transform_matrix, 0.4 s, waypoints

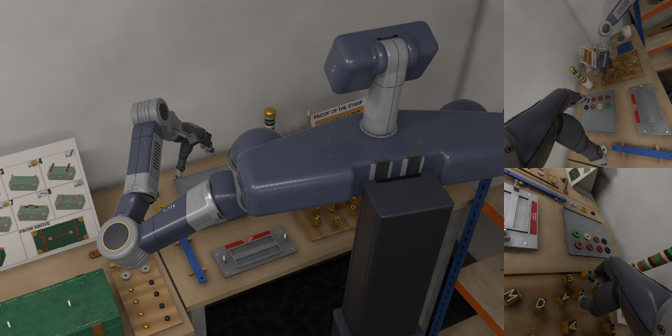R 510 -35 856, -1 0 -100, 44 90 0, 10, tips 15 29 124, 15 64 125, 6 43 74, -10 40 66, -22 39 60. L 403 301 1106, 0 0 -100, -63 78 0, 96, tips 15 12 123, 21 -106 124, 4 -106 125, -13 -107 122, -28 -104 102. Base. Camera -804 438 2147, 73 -17 -66, -23 -97 0
right matrix: -0.898 0.439 -0.005 0.510 0.439 0.898 0.005 -0.035 0.007 0.002 -1.000 0.856; gripper: 0.010; thumb: 0.015 0.029 0.124; index: 0.015 0.064 0.125; middle: 0.006 0.043 0.074; ring: -0.010 0.040 0.066; little: -0.022 0.039 0.060
left matrix: -0.780 -0.626 -0.005 0.403 -0.626 0.780 -0.001 0.301 0.004 0.002 -1.000 1.106; gripper: 0.096; thumb: 0.015 0.012 0.123; index: 0.021 -0.106 0.124; middle: 0.004 -0.106 0.125; ring: -0.013 -0.107 0.122; little: -0.028 -0.104 0.102
base: 0.000 0.000 0.000

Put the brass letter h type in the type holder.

right matrix: -0.898 0.440 -0.003 0.511 0.440 0.898 0.004 -0.036 0.004 0.002 -1.000 0.837; thumb: 0.015 0.028 0.124; index: 0.014 0.065 0.126; little: -0.021 0.039 0.060
left matrix: -0.780 -0.626 -0.005 0.404 -0.626 0.780 -0.001 0.301 0.005 0.002 -1.000 1.106
